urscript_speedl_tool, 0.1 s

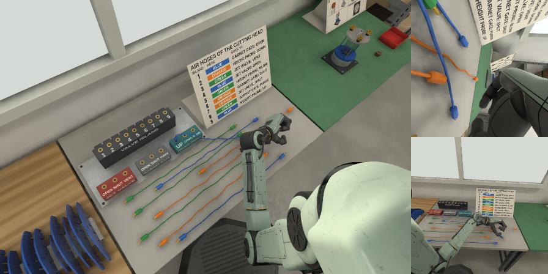R 411 890 504, 82 57 -5, 11 -8 99, 11, tips 22 35 128, 23 78 131, 8 53 90, -13 48 80. Base. Camera 948, 7 88 47, 100 -7 0

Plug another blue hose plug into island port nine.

speedl(in_tool([0.060, -0.008, 0.060, 0.00, 0.00, 0.00]), a=5)
rq_move(229)
set_thumb([0.000, 0.000, 0.000])
set_index([0.000, 0.000, 0.000])
set_middle([0.000, 0.000, 0.000])
set_ring([0.000, 0.000, 0.000])
set_base([0.000, 0.000, 0.00])
